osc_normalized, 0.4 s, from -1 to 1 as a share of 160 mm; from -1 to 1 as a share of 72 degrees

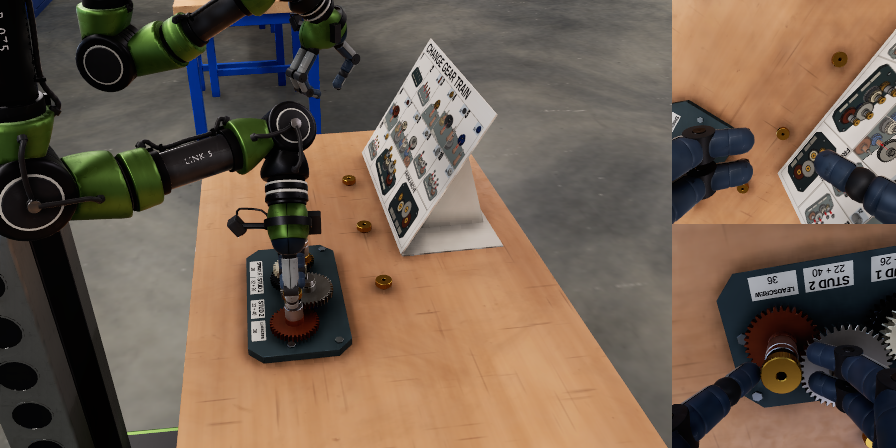R 332 -159 85, 0 -1 -100, 5 100 -1, 33, tips 0 -25 146, 12 24 147, -12 25 146. L 419 202 251, 0 0 -100, 85 52 0, 38, tips 0 28 130, 12 -27 130, -12 -27 131. Base. Camera 327 -951 698, 8 84 -53, 99 -10 -2

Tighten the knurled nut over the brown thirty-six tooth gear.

[0.003, -0.001, 0.004, 0.003, -0.005, 0.529, 0.48, 0.000, 0.000, 0.000, 0.000, 0.000, 0.000, 0.000, 0.000, 0.000, 0.002, 0.002, -0.001, 0.000, 0.000, 0.000, 0.41, 0.000, 0.000, 0.000, 0.000, 0.000, 0.000, 0.000, 0.000, 0.000, 0.000, 0.000, 0.000]
